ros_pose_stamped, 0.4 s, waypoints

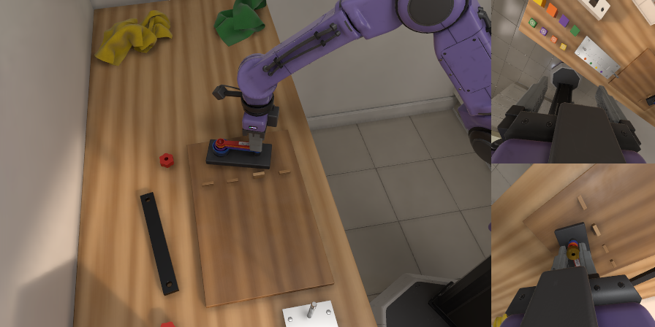R 321 -628 81, 0 0 -100, 74 67 0, 25. L 525 -21 346, 0 0 -100, 0 -100 0, 94. Base. Camera 681 -154 848, -32 -47 -82, -81 59 -2
right_pose: {position: {x: 0.3214, y: -0.6281, z: 0.0811}, orientation: {x: 0.405, y: 0.914, z: 0.000, w: 0.001}}
right_gripper: {position: 0.0246}
left_pose: {position: {x: 0.5252, y: -0.0213, z: 0.3457}, orientation: {x: -1.000, y: 0.000, z: 0.000, w: 0.000}}
left_gripper: {position: 0.0940}
base: {forward: 0.0000, left: 0.0000, turn_left: 0.000}

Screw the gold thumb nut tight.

right_pose: {position: {x: 0.3215, y: -0.6284, z: 0.0819}, orientation: {x: 0.516, y: 0.857, z: 0.000, w: 0.001}}
right_gripper: {position: 0.0000}
left_pose: {position: {x: 0.5252, y: -0.0210, z: 0.3456}, orientation: {x: -1.000, y: 0.000, z: 0.000, w: 0.000}}
base: {forward: 0.0002, left: 0.0000, turn_left: 0.000}
